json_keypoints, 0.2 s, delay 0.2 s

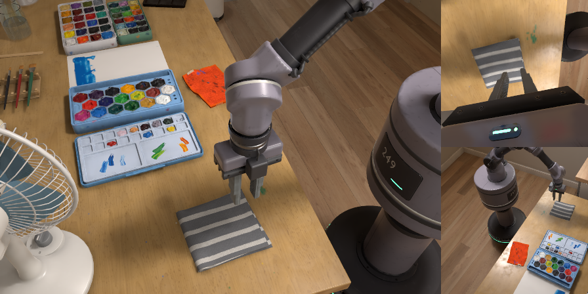R 539 28 861, 0 0 -100, -99 -11 0, 30. Camera 704 442 1480, -18 -65 -74, -96 27 0
{"arm": {"points": [538.8, 27.5, 981.3, 563.3, 30.4, 861.2, 513.7, 24.9, 861.3]}}

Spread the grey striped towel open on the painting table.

{"arm": {"points": [538.7, 27.4, 945.4, 563.3, 30.4, 825.4, 513.6, 24.9, 825.4]}}
